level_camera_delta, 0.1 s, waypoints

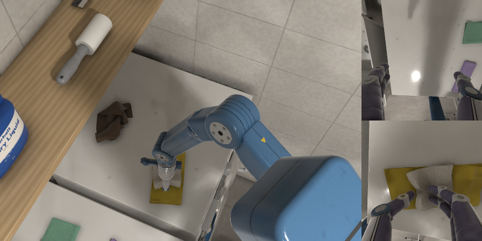R -15 1287 525, 1 100 0, 8 0 100, 26, tips 0 -22 145, 12 21 147, -12 21 147. L -349 1091 53, 0 100 0, 39 0 92, 126, tips 0 75 145, 12 -74 147, -12 -74 147. Camera 1320, 2 86 51, 100 -2 0

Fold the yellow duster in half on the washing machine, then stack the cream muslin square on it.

R500488499500500500522t500488500i500512500m500512500 L500500500500500500500
